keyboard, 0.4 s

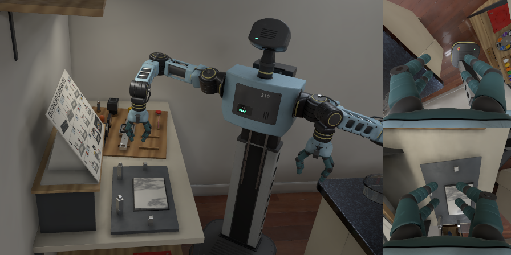R -162 779 1375, 0 100 0, 100 0 6, 32, tips 19 -24 131, 19 24 131, -19 24 131, -19 -24 131. L 479 679 1047, 0 100 0, -89 0 46, 60, tips 19 38 131, 19 -38 131, -19 -37 131, -19 38 131. Base. Camera 978, 4 46 89, 100 -9 0

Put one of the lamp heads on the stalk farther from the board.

R> a30 f4 w36
